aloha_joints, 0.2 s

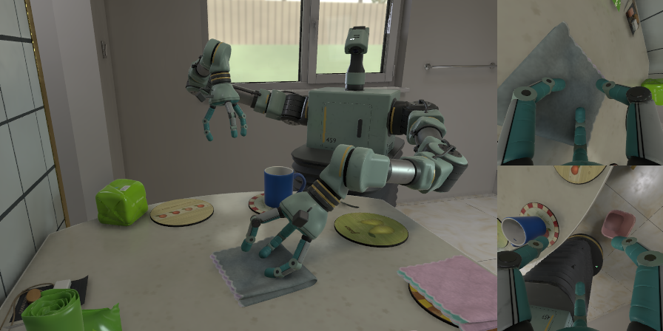R joints 120 60 -89 114 -101 115 -30, 409 -260 170, 10 23 -97, -63 -74 -24, 105, tips 0 -61 147, 53 30 146, -52 30 147. L joints 81 18 -66 55 -115 69 -38, 749 51 30, 45 -54 -71, 46 -54 70, 55, tips 0 36 147, 30 -16 146, -31 -17 146. Torso joints 135. Camera 1248 339 393, -81 -51 -30, -53 85 -1
[1.407, 0.317, -1.150, 0.962, -2.010, 1.207, -0.665, 0.39, 0.000, 0.036, 0.147, 0.030, -0.016, 0.146, -0.031, -0.017, 0.146, 2.090, 1.051, -1.555, 1.987, -1.760, 2.004, -0.520, 0.74, 0.000, -0.061, 0.147, 0.053, 0.030, 0.146, -0.052, 0.030, 0.147, 0.135]

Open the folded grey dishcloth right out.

[1.400, 0.339, -1.185, 1.075, -2.171, 1.178, -0.353, 0.42, 0.000, 0.036, 0.147, 0.033, -0.022, 0.147, -0.031, -0.021, 0.148, 2.090, 1.050, -1.556, 1.985, -1.760, 2.004, -0.521, 0.74, 0.000, -0.061, 0.147, 0.053, 0.030, 0.146, -0.053, 0.031, 0.147, 0.135]
